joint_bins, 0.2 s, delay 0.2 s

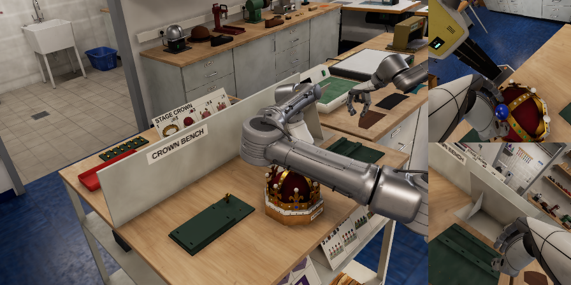R joints 113 94 -124 134 57 -47 76, 571 -356 1101, 0 0 -100, 100 0 0, 20, tips 16 33 134, 26 69 136, 7 69 135, -11 44 71. L joints 94 38 -77 98 116 -92 -109, 587 36 1071, 33 -6 -94, 94 -12 33, 44, tips 14 -20 134, 26 -81 135, 7 -81 136, -11 -44 71. Torso joints 755. Base. Camera -81 898 1797, 68 -53 -50, -66 -74 -11

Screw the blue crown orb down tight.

128 128 128 128 127 128 128 49 128 128 128 128 128 128 128 128 128 128 128 128 132 135 119 135 123 159 208 109 128 128 128 128 128 128 128 128 128 128 128 128 129 128 128 128
